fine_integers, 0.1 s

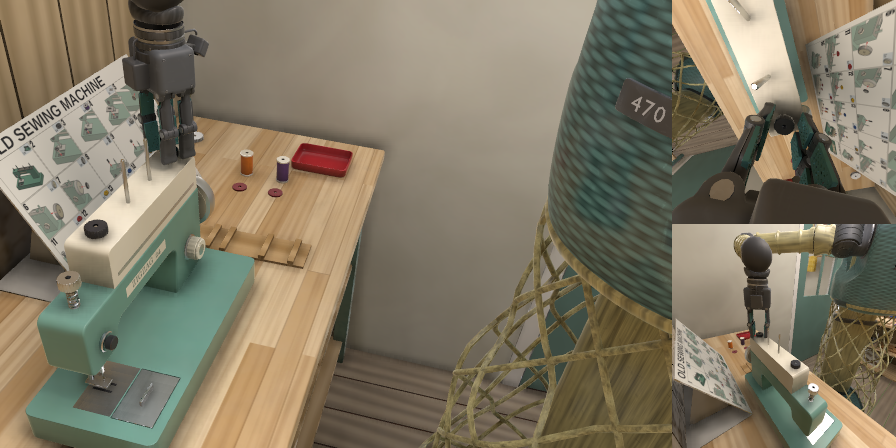R 473 -509 275, 0 1 -100, 28 -96 -1, 34. Base. Camera 634 266 694, -41 -70 -58, -89 45 9
47304,-50947,27547,-31041,-4449,-53,3419,0,0,0

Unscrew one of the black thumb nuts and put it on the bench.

47331,-50942,27539,-31131,-4178,-27,3287,0,-3,1
